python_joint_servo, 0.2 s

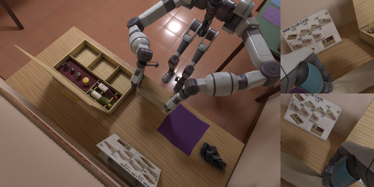R joints 75 31 -43 100 39 -88 47, 803 -111 1000, -6 12 -99, 100 -1 -6, 0, tips 21 45 154, 30 61 154, 6 60 154. L joints 123 44 -111 99 67 -51 68, 808 144 1000, -7 -14 -99, -100 2 7, 0, tips 21 -46 155, 30 -63 155, 5 -60 154. Torso joints 481. Base. Camera 1327 168 2197, -37 -18 -91, -59 81 8
right.servo_j([1.306, 0.545, -0.758, 1.745, 0.679, -1.543, 0.813])
right.gripper.move(0.000)
right.move_thumb(0.021, 0.045, 0.154)
right.move_index(0.030, 0.061, 0.154)
right.move_middle(0.006, 0.060, 0.154)
left.servo_j([2.143, 0.765, -1.945, 1.728, 1.174, -0.885, 1.187])
left.gripper.move(0.000)
left.move_thumb(0.021, -0.046, 0.155)
left.move_index(0.030, -0.063, 0.155)
left.move_middle(0.005, -0.060, 0.154)
torso.move(0.481)
base.move(0.000, 0.000, 0.000)

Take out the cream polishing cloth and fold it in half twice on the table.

right.servo_j([1.329, 0.530, -0.758, 1.698, 0.685, -1.535, 0.790])
right.move_thumb(0.023, 0.060, 0.149)
right.move_index(0.029, 0.052, 0.151)
right.move_middle(0.006, 0.057, 0.152)
left.servo_j([2.151, 0.745, -1.952, 1.689, 1.200, -0.871, 1.161])
left.move_thumb(0.022, -0.063, 0.149)
left.move_index(0.029, -0.052, 0.151)
left.move_middle(0.006, -0.056, 0.153)
